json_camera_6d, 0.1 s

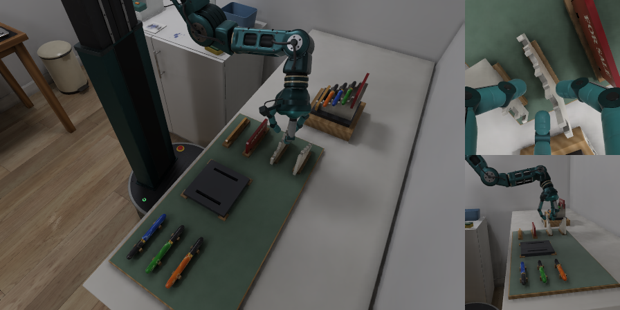R 158 -66 808, -1 64 77, 3 -77 64, 37, tips 0 -29 151, 22 13 151, -22 13 150. Base. Camera 1526, 0 -63 -77
{"arm": {"position": [0.158, -0.066, 0.808], "rotation": [-0.999, -0.032, 0.015, 0.034, -0.771, 0.636], "gripper": 0.037, "thumb": [0.000, -0.029, 0.151], "index": [0.022, 0.013, 0.151], "middle": [-0.022, 0.013, 0.150]}, "base": [0.000, 0.000, 0.000]}

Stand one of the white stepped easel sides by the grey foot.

{"arm": {"position": [0.158, -0.064, 0.812], "rotation": [-0.999, -0.031, 0.017, 0.035, -0.771, 0.636], "gripper": 0.043, "thumb": [0.000, -0.031, 0.152], "index": [0.027, 0.016, 0.153], "middle": [-0.027, 0.016, 0.152]}, "base": [0.000, 0.000, 0.000]}
